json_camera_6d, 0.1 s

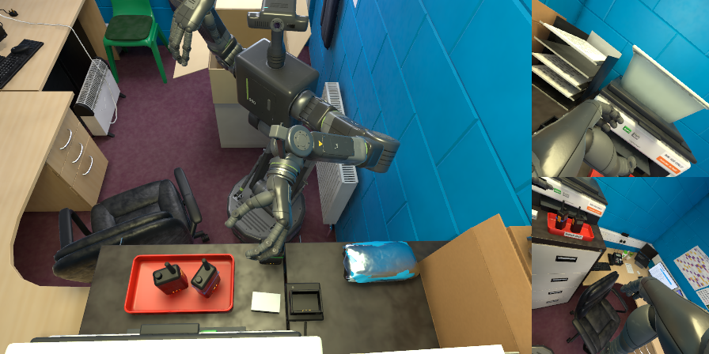R -169 -328 822, -2 52 85, -69 61 -39, 96, tips 15 -12 123, 21 106 124, 4 106 125, -13 107 122, -28 104 102. L -44 114 600, -79 60 -8, -57 -69 44, 58, tips 15 -10 124, 21 -83 126, 4 -83 125, -13 -84 122, -27 -86 109. Camera 796, 2 -52 -85
{"right": {"position": [-0.169, -0.328, 0.822], "rotation": [0.723, 0.599, -0.344, -0.690, 0.610, -0.389], "gripper": 0.096, "thumb": [0.015, -0.012, 0.123], "index": [0.021, 0.106, 0.124], "middle": [0.004, 0.106, 0.125], "ring": [-0.013, 0.107, 0.122], "little": [-0.028, 0.104, 0.102]}, "left": {"position": [-0.044, 0.114, 0.600], "rotation": [-0.213, -0.397, -0.893, -0.568, -0.693, 0.444], "gripper": 0.058, "thumb": [0.015, -0.010, 0.124], "index": [0.021, -0.083, 0.126], "middle": [0.004, -0.083, 0.125], "ring": [-0.013, -0.084, 0.122], "little": [-0.027, -0.086, 0.109]}}

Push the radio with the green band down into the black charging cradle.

{"right": {"position": [-0.168, -0.329, 0.822], "rotation": [0.723, 0.598, -0.345, -0.690, 0.609, -0.390], "gripper": 0.096, "thumb": [0.015, -0.012, 0.123], "index": [0.021, 0.106, 0.124], "middle": [0.004, 0.106, 0.125], "ring": [-0.013, 0.107, 0.122], "little": [-0.028, 0.104, 0.102]}, "left": {"position": [0.011, 0.105, 0.616], "rotation": [-0.226, -0.421, -0.878, -0.416, -0.774, 0.478], "gripper": 0.058, "thumb": [0.015, -0.010, 0.124], "index": [0.021, -0.083, 0.126], "middle": [0.004, -0.084, 0.125], "ring": [-0.013, -0.084, 0.122], "little": [-0.027, -0.086, 0.109]}}
